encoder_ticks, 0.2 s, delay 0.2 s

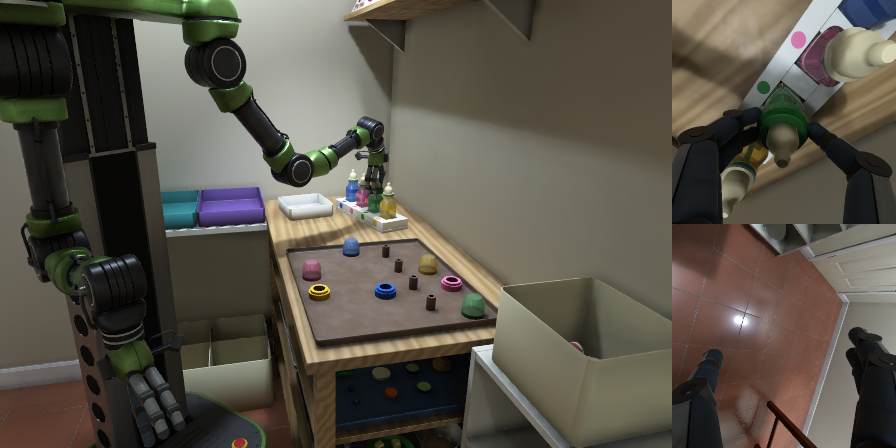R joints 14 -11 117 0 -103 0, 471 -320 830, 66 -17 -73, 71 -18 68, 126, tips 0 -75 146, 12 74 147, -12 74 147. L joints 74 31 80 -13 -74 -161, 231 831 929, 0 0 -100, -7 100 0, 46, tips 0 32 145, 12 -30 147, -12 -32 147. Torso joints 618. Base. Camera 994 -642 1350, -51 80 -32, 84 54 0
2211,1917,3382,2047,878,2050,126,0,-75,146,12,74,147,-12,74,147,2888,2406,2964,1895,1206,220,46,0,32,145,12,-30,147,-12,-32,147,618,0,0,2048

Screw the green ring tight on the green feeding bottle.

2210,1918,3381,2047,878,2050,126,0,-75,146,12,74,147,-12,74,147,2890,2405,2965,1906,1210,204,49,0,34,145,12,-33,147,-12,-35,147,618,0,0,2048
